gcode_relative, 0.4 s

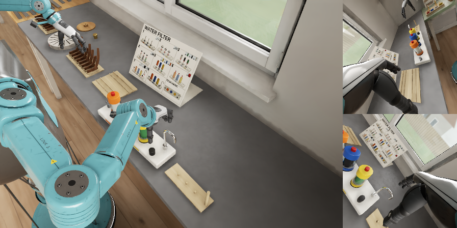R 402 -353 259, 8 -5 -100, 95 30 6, 93, tips 15 -7 124, 24 101 126, 7 101 126. L 388 320 265, -1 0 -100, -58 82 1, 96, tips 16 12 123, 24 -105 125, 6 -106 125. Base. Camera 70 -820 948, 44 53 -73, 77 -64 0

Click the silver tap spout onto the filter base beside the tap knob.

T1 G91 G1 X-41.8 Y-36.0 Z22.5 A1.8 B1.8 C-3.6 S93.5
T2 G91 G1 X-5.8 Y1.2 Z5.9
